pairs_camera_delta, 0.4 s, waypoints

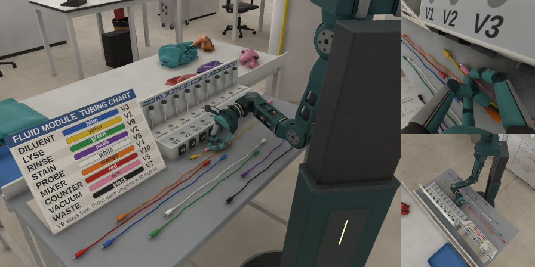R 40 52 1271, -51 85 9, 61 29 74, 16, tips 0 30 106, 11 6 150, -5 3 147. Base. Camera 1625, 0 -84 -54

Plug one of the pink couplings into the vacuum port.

position x=+0 y=+5 z=+1 rotation rx=-0.1 ry=+0.4 rz=-0.3 grip=+1 thumb thumb_x=+0 thumb_y=+0 thumb_z=+0 index index_x=-18 index_y=-10 index_z=-13 middle middle_x=+17 middle_y=-10 middle_z=-13 | base forward=+0 left=+0 turn_left=+0.0
